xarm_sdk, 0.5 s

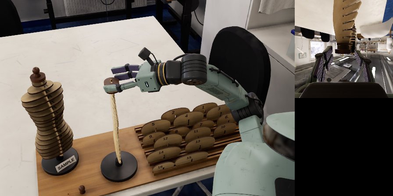R 383 514 415, 4 94 -33, -100 4 0, 64. Base. Camera -325 239 950, 76 19 -62, 24 -97 0
arm.set_servo_cartesian([382.8, 514.0, 415.3, -179.3, 70.9, -91.7])
arm.set_gripper_position(456)
base.move(0.0, 0.0, 0.0)

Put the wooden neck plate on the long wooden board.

arm.set_servo_cartesian([383.2, 515.4, 414.8, -179.3, 71.0, -91.8])
arm.set_gripper_position(293)
base.move(0.1, -0.1, 0.0)
